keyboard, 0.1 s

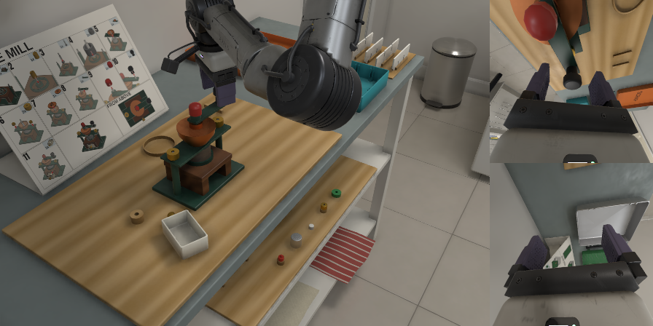R -496 301 600, 0 100 0, 85 0 -53, 94. L -56 480 886, 5 100 6, -44 -4 90, 68. Base. Camera 1526, 0 60 80, 100 0 0

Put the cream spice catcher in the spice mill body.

L> z6
